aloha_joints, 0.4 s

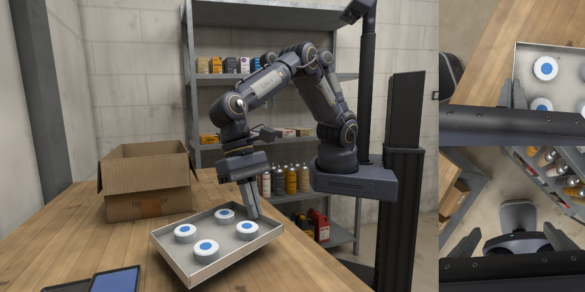R joints -49 29 -3 76 -12 90 48, 374 48 271, 0 0 -100, 0 -100 0, 110. L joints 58 31 -17 66 -19 66 -85, 175 736 51, -31 12 -94, 39 92 -1, 3. Torso joints 503. Camera 3 1150 264, 51 -84 -16, -86 -51 -4
[1.012, 0.541, -0.288, 1.151, -0.333, 1.143, -1.492, 0.02, -0.861, 0.501, -0.046, 1.330, -0.214, 1.572, 0.845, 1.00, 0.503]

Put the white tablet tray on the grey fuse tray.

[1.003, 0.518, -0.292, 1.169, -0.340, 1.129, -1.483, 0.00, -0.861, 0.500, -0.046, 1.331, -0.214, 1.571, 0.845, 1.00, 0.503]
